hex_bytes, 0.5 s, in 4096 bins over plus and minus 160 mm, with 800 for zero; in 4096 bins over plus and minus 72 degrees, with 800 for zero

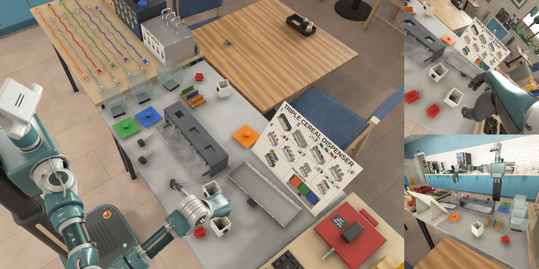R 42 1069 428, -1 100 0, 77 1 63, 50, tips 15 14 124, 24 78 126, 7 79 125, -10 40 66, -21 39 60. Base. Camera 1320, 0 82 58, 100 0 0

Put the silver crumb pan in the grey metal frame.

7F0DA9C7F8097FE7C28618008138007FE8067FE7FF7FB8008017FE7F37FC801807800800800
